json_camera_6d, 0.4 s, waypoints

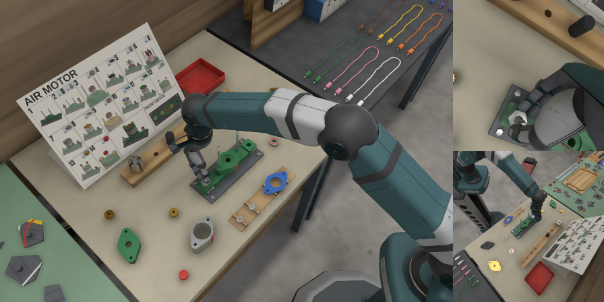R -62 69 1051, 32 88 36, -42 -21 88, 21, tips 18 29 124, 21 65 125, 4 66 125. Base. Camera 964, 0 -58 -82
{"arm": {"position": [-0.062, 0.069, 1.051], "rotation": [-0.848, 0.432, -0.306, -0.424, -0.209, 0.881], "gripper": 0.021, "thumb": [0.018, 0.029, 0.124], "index": [0.021, 0.065, 0.125], "middle": [0.004, 0.066, 0.125]}, "base": [0.000, 0.000, 0.000]}

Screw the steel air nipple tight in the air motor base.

{"arm": {"position": [-0.058, 0.067, 1.054], "rotation": [-0.988, 0.126, -0.092, -0.127, -0.302, 0.945], "gripper": 0.006, "thumb": [0.015, 0.045, 0.119], "index": [0.021, 0.056, 0.122], "middle": [0.004, 0.064, 0.125]}, "base": [0.000, 0.000, 0.000]}
